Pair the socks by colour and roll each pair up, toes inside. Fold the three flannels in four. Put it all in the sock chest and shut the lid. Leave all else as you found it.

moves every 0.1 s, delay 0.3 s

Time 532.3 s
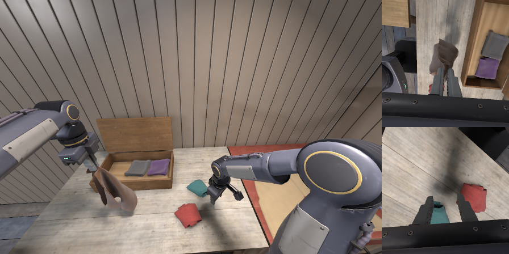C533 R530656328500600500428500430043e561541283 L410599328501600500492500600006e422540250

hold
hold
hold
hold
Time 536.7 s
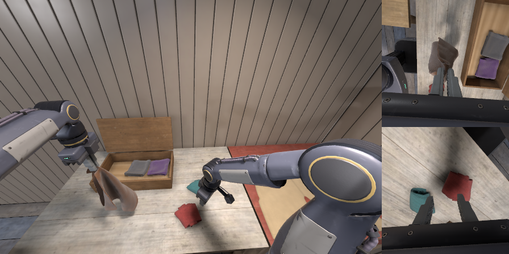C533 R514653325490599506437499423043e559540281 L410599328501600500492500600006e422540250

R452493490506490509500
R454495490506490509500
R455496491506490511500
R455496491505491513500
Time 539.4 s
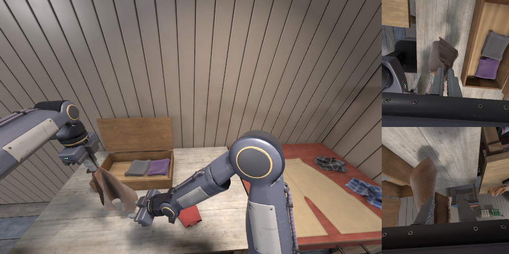C533 R439646312421559516480500402040e534549298 L410599328501600500492500600006e422540250

R481497501503501517500e479525519
R482498501503501515500e480524517
R483498502502501510500
R483500502502500507500
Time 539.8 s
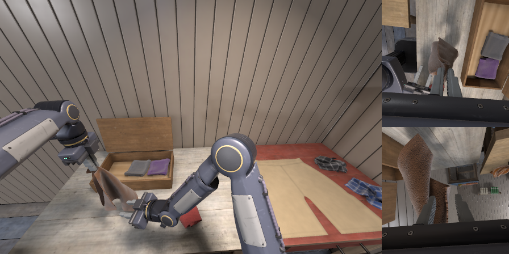C533 R430645313409536520479500402035e526558307 L410599328501600500492500600006e422540250

R482501502502500506500
R483502503501500506497
R485501503501500505500
R488501503501500504500
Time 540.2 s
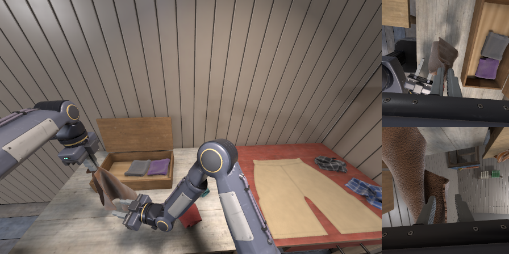C533 R422644314404520522478500403035e519567312 L410599328501600500492500600006e422540250

R491500501501500503500
R494500501
R497499500500500501500
hold
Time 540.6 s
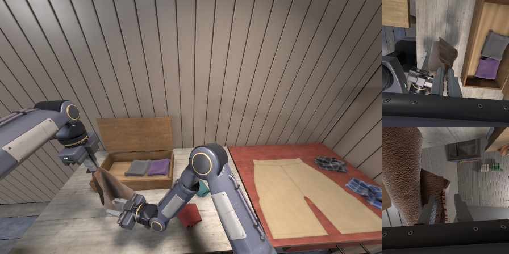C533 R415645316403512522478500403032e514573314 L410599328501600500492500600006e422540250

hold
hold
hold
hold
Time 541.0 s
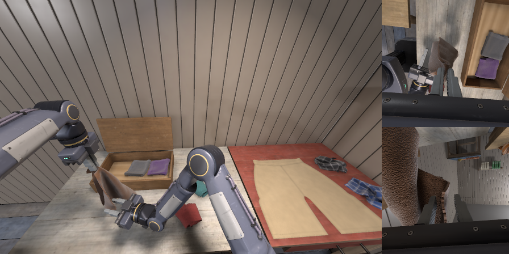C533 R413645316403511522478500403032e512574315 L410599328501600500492500600006e422540250

R503499499
hold
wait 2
R500500500500500500488
R498501500500500500478
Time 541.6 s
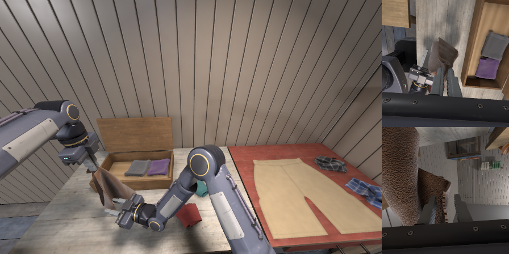C533 R414645316403511522478500403032e512574315 L410599328501600500492500600006e422540250

R498502500
R498501499
R499500499
hold
hold
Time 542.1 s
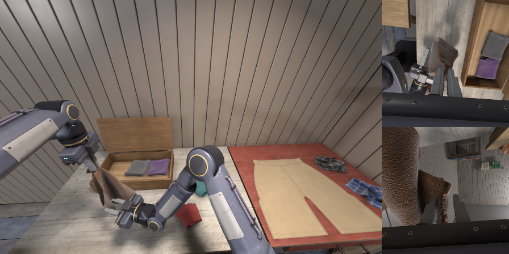C533 R413646317403511522478499403020e512575315 L410599328501600500492500600006e422540250

R501499499500500501495
R501499499500500501495
hold
hold
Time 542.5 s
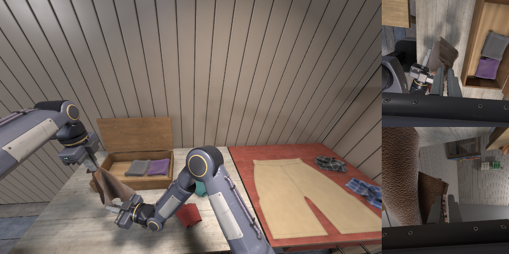C533 R412646317403511522478499403004e511575315 L410599328501600500492500600006e422540250

hold
hold
hold
hold
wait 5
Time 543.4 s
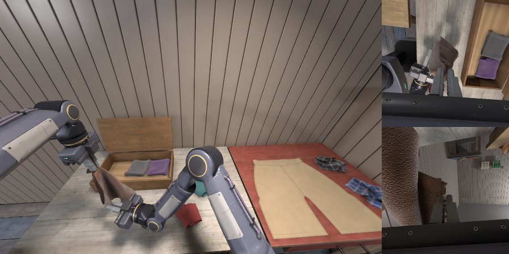C533 R412646317403510522478499403004e511576315 L410599328501600500492500600006e422540250

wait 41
R507500501500499497500 L501500499
R514500502500498493500
R523500504499497488500 L501502500
R528500506498496485500 L500503501
R531499508497496483500 L500504501
R529498507497495483500 L500503502500500501500
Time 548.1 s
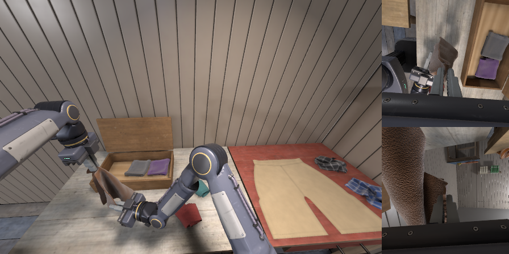C533 R416647317404517520479500402004e514573315 L410600328501600500492500600006e422540250

R528497508497495483500 L499504502
R526497508498496483500 L499505502
R525495509498496483500 L499505502
R524494509498496483500 L500505503
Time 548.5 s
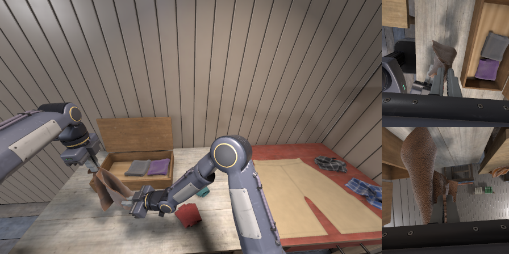C533 R428646321409540513486501401004e528562312 L409602329500600500492500600006e422540252

R525492512499496482500 L500506504
R524489514499496482500 L499507504
R523487514499496482500 L499507504
R521485513499496482500 L499508505
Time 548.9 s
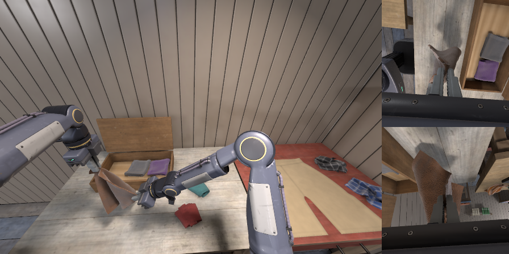C533 R438644325422562507492501400004e544560314 L409604331500600500492500600006e423540253

R519484512499496483500 L499509505e506500512
R517484512499497483500 L498510506
R516485513500497482500 L499510506
R513486512500497482500 L499511506
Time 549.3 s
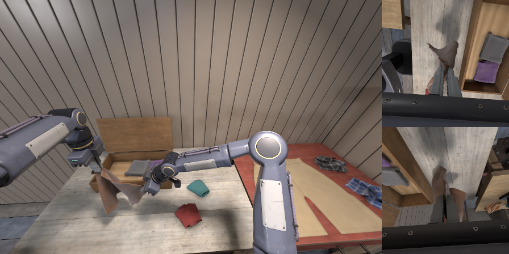C533 R447638331440580503497501400004e555565318 L408608333500600500492500600006e423540256

R512487511500497482500 L499512505
R512486512501497482500 L499513506
R511486512501498482500 L500514506
R510486512501498483500 L500514507
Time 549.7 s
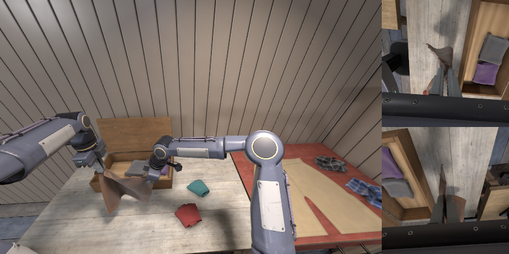C533 R453632337461592500502500400004e551563317 L407613336500600500492500600006e425540260

R508487510501498484500 L500514506
R507489508501498486500 L500512505
R505491506501499489500 L500510503
R503493504501499493500 L500506502
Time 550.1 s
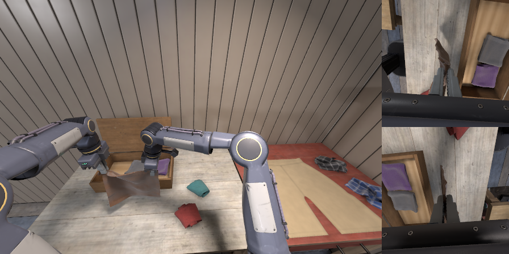C533 R457626342486599500506500400004e540563316 L406619339500600500492500600006e426541265

R502496502 L501502501
R502498500500500499500 L502500500
hold
hold
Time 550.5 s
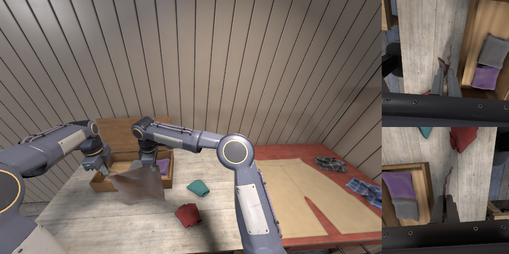C533 R458623345500600500508500400004e532564315 L406623341500600500492500600006e427541268

hold
hold
hold
L502498499
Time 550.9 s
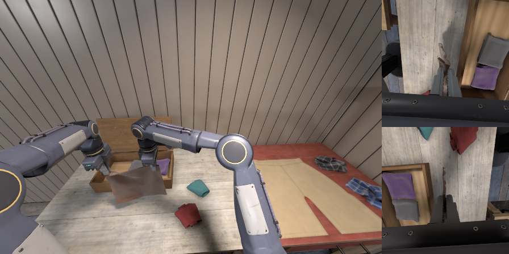C533 R458623345500600500507500400004e531564315 L406623341500600500492500600006e427541269

hold
R501499499
hold
hold
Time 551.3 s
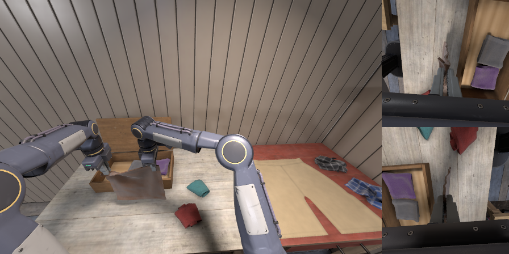C533 R458623345500600500507500400004e531564315 L406623341500600500492500600006e427541269

hold
hold
hold
hold
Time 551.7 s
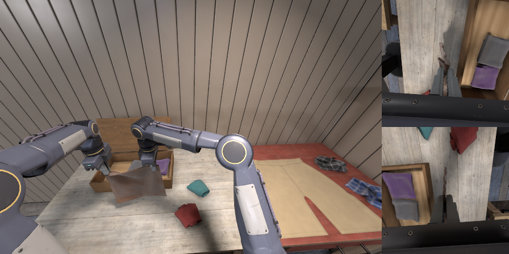C533 R458623345500600500507500400004e531564315 L406623341500600500492500600006e427541268

hold
hold
hold
hold
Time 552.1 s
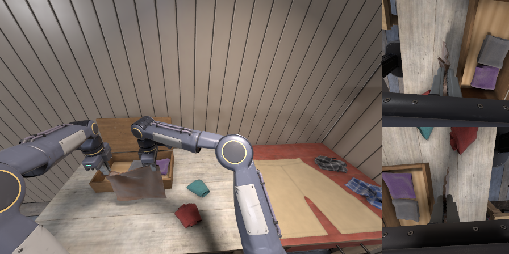C533 R458623345500600500507500400004e531564315 L406623341500600500492500600006e427541268

hold
hold
hold
hold
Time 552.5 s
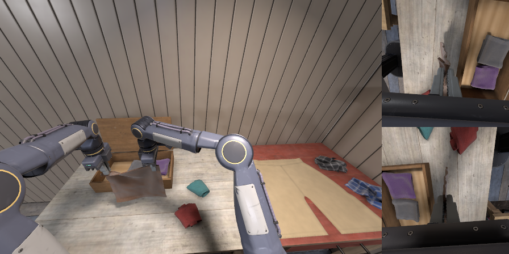C533 R458623345500600500507500400004e531564315 L406623341500600500492500600006e427541268

hold
hold
hold
hold
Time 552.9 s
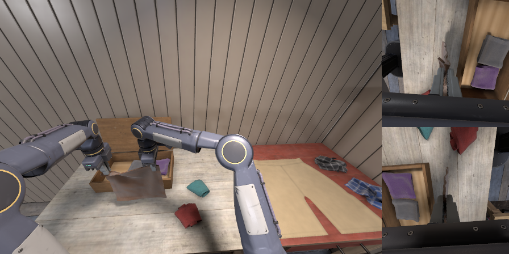C533 R458623345500600500507500400004e531564315 L406623341500600500492500600006e427541268

hold
hold
hold
hold
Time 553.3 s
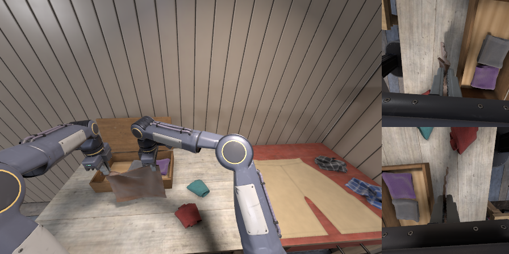C533 R458623345500600500507500400004e531564315 L406623341500600500492500600006e427541268

hold
hold
hold
hold
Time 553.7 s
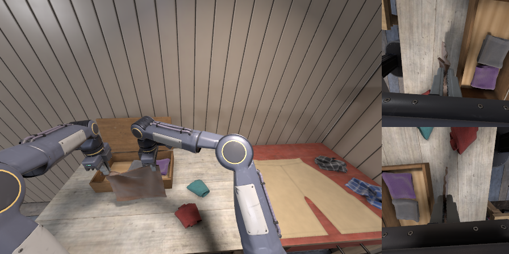C533 R458623345500600500507500400004e531564315 L406623341500600500492500600006e427541268

hold
hold
hold
hold
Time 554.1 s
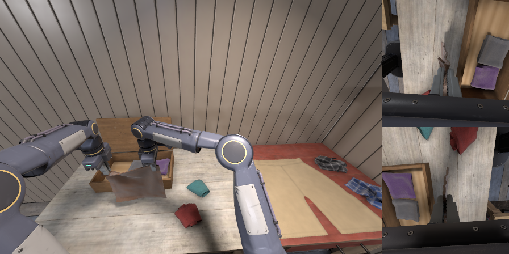C533 R458623345500600500507500400004e531564315 L406623341500600500492500600006e427541268

R501500505 L501500505
R501500511 L500502512
R500502518 L499505518
R500505522 L497507522
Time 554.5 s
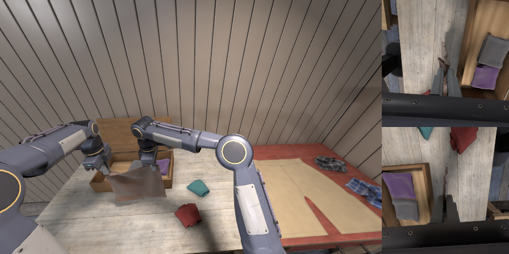C533 R458623346500600500507500400004e531564315 L406623341500600500492500600006e427541269

R500507520e492515509 L498508520
R500509517 L499510517
R500511512 L500513512500501500500
R501514509 L500516509
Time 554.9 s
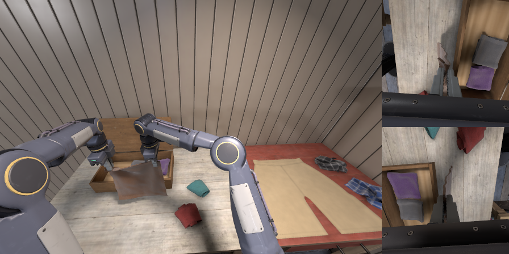C533 R458625354500600500507500400004e528568317 L405626350500600500492500600006e428544276

R501519506 L500518506
R501520503 L501519503
R501519498502499500500 L501518498502500501500
R502517494504499500500 L502517494503500501500
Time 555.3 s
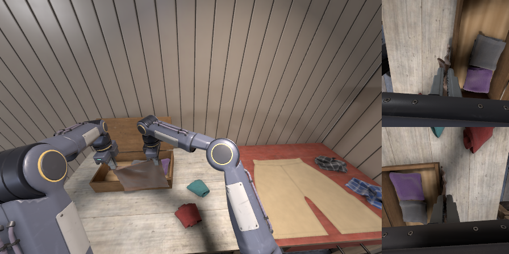C533 R457630359500600500507500400004e526573320 L404632355500600500493501600006e428547284

R502516488505500501500 L502516488503500500500
R502516485505500501500 L502516485503500500500
R503517483505500501500 L502516482504500500500
R503517482505500500500 L502516482504500501500
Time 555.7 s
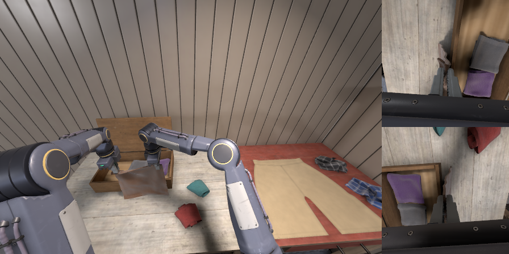C533 R458639358500600504508504400004e527574321 L405640354500600502493498600006e428548285

R503517482505500500500 L502516482503500501500
R502518482505500501500e503497499 L502518482503500500500
R502518482504500501500 L502518482504500500500
R503518481504500501500 L503519481504500500500
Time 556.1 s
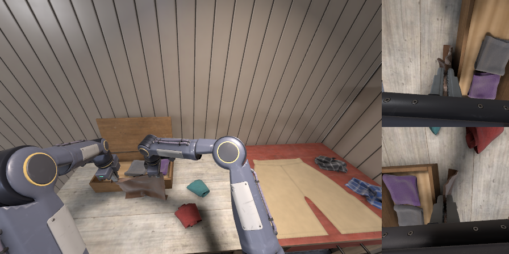C533 R458646351500599511508511401004e530570320 L405648347499600507493493600006e426546281

R503518481505500500500 L503518480503500501500
R503519481505500500500 L502518480503500501500
R502518480505500501500 L502518481504500500500e499499498
R502518481505500501500 L502518481504500500500e498500499
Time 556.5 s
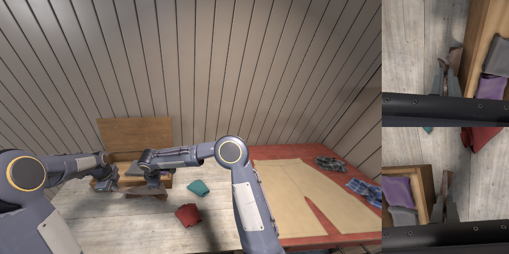C533 R459654344499598518508518402004e531568318 L406656340499599512493488599006e425545277

R502519481504500500500 L502518481504500500500
R503520481503500500500 L502517481503500501500
R502519481504500501500 L502517481503500501500
R503519481504500501500 L503517481504500500500
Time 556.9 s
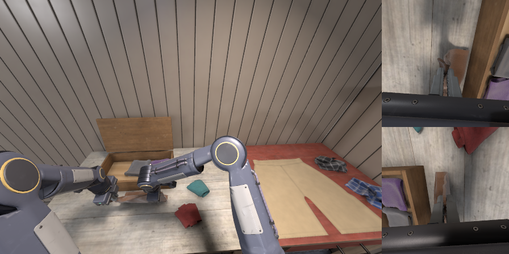C533 R459663336498597525508525403004e528566316 L406665332499598517493483598006e424545276

R502519481504500500500 L502517481504500500500
R502519481503500500500 L502516481504500500500
R502519482503500500500 L502516482504500500500
R502517482503500500500e485505497 L502515482503500501500
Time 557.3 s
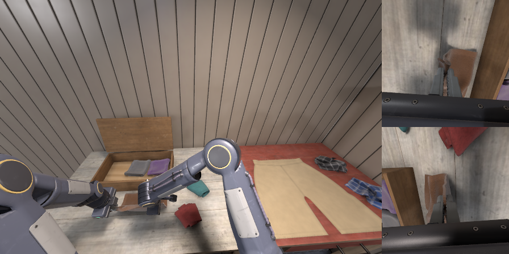C533 R460671329498595530507530405004e523566314 L407672324498597522493478597006e420546275

R503516482e487506498 L502516482503500501500
R503516482500500500500e488506498 L503516482503500500500
R502515482499500500500 L502515481503500500500
R502514482498500500500 L502514482503500500500
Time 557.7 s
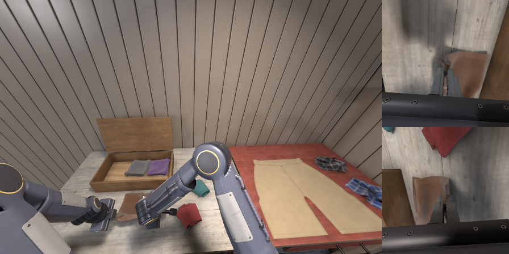C533 R461680321498594534507534406004e516567311 L407679317498596527493473596006e414548275

R503514483 L502513482503500500500
R502513484499500500500 L502512483502500500500
R502512484498500500500 L503511484502500500500
R502510485497500500500 L502510485502500500500
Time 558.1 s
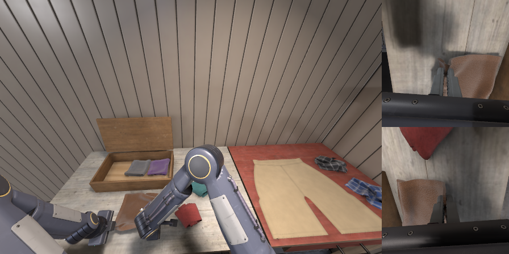C533 R461686314498595532507532406004e511570310 L408686309498595531493469595006e406553275

R502510485497500500500 L502509485502500501500
R502508486497500500500 L502509486502500501500
R502507487497500500500 L502507487502500500500
R502506489497500500500 L501506489
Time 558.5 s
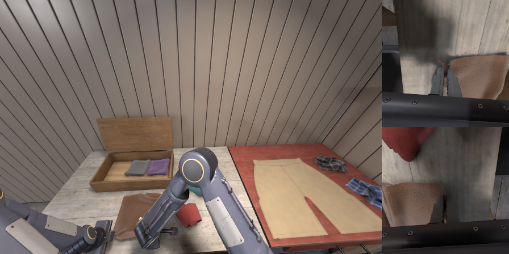C533 R462691308498596529507529405004e507573310 L408691303498594534493466594006e398558274

R501503492 L501503493501500500500
R501502495499500500500 L502502495
hold
hold
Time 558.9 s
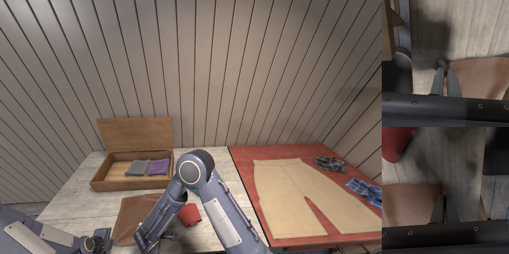C533 R462694303498597525507525404004e505575310 L409694298498593536493464593006e393563274

hold
R501498499500500500520 L501498499501500500520
R501496499500500500522 L501496499500500500522
R501493499499500500500 L501494499
R502491499499500500527 L501492499498500500525
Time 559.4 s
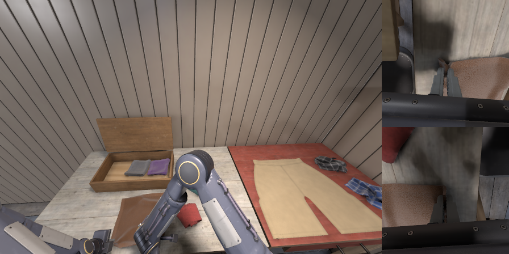C533 R462695302498597525507525403004e504575310 L409695298498593537493463593006e392564274

R502487499498500500500 L501488499496499500500
R501483499497500500522 L500485499494499500504
R501481500497500500500 L500482499493500500500
R501482502497500500503 L500482501493500500503
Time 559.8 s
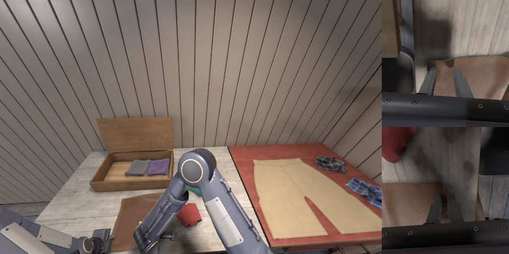C533 R462692302499597524507524403020e506573310 L409692297498594535493465593031e394561273

R501482508496500500500 L500481507493500500500
R501482514495500500503 L500481514493500500503
R501483521494500500500 L499481522492500499500
R501485525494500500500 L498483528491500499500
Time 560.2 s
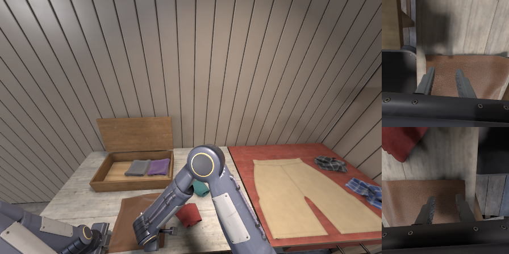C533 R462684303499598519508519402038e512570311 L409685298498597525492475596038e405552270

R500489529494500500500e522511518 L498488530491500500500e527498524
R499494529494500500500 L499494529492500500500e521503528
R499499526494500499500 L500498527493500500500
R499500524495500499500 L500499524494500500500
